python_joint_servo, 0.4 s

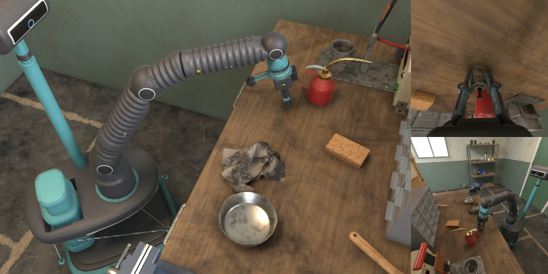R joints 19 25 55 0 85 -1, 670 -209 847, 25 -8 -97, 31 95 0, 23. Torso joints 148. Camera 135 -962 1804, 19 59 -78, 93 -37 -5
arm.servo_j([0.332, 0.438, 0.963, 0.004, 1.477, -0.013])
arm.gripper.move(0.023)
torso.move(0.148)

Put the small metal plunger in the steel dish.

arm.servo_j([0.331, 0.444, 0.938, 0.004, 1.497, -0.012])
arm.gripper.move(0.000)
